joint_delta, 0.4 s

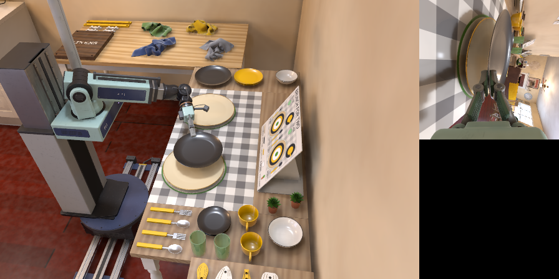R joints -21 74 5 14 -65 -82 14, 556 -26 79, 33 -83 -44, 15 -42 90, 3. Torso joints 599. Camera 855 -1214 1181, -13 72 -68, 99 14 -4

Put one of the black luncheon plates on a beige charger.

R558459511510504509543497
